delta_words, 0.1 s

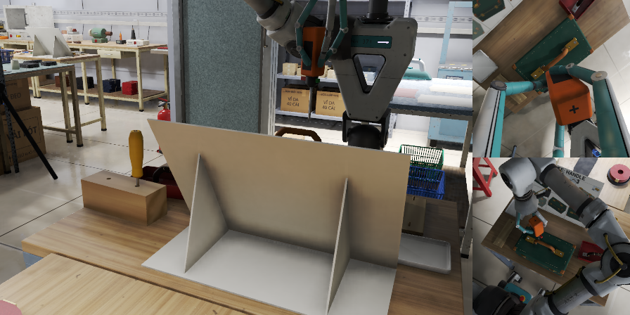R 192 112 1001, -7 99 9, 7 -8 99, 31, tips 0 -11 195, 27 -13 194, -4 25 196. Camera 1222, 0 32 95, 100 -1 0

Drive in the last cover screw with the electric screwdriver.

R right 33 near 14 tipaway 0 close 14t502517493i463507491m516469489
